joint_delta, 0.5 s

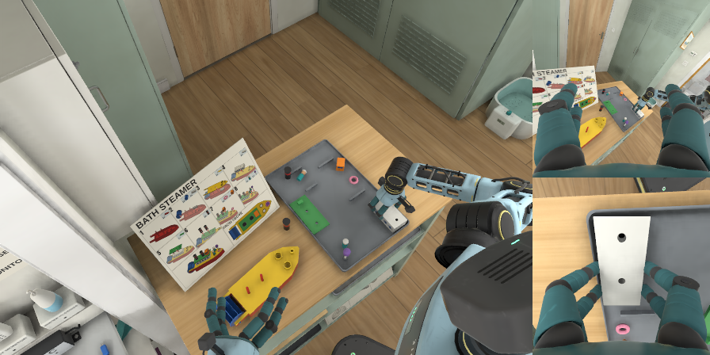R joints -44 45 23 105 50 -72 -65, 239 -485 36, 0 -1 -100, 50 87 -1, 49, tips 19 -32 130, 19 34 131, -19 33 131, -19 -32 131. L joints 22 50 -9 131 -73 54 -97, 416 72 493, 25 -95 -18, -87 -30 38, 112, tips 19 66 131, 19 -66 131, -19 -66 131, -19 66 131. Torso joints 852. Base. Camera 254 215 1241, 28 -45 -85, -89 -45 -6

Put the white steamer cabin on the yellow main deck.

R476503540542516467514485t500521494i500466489m500466489r500533489 L499500501500500500500500 B500500500
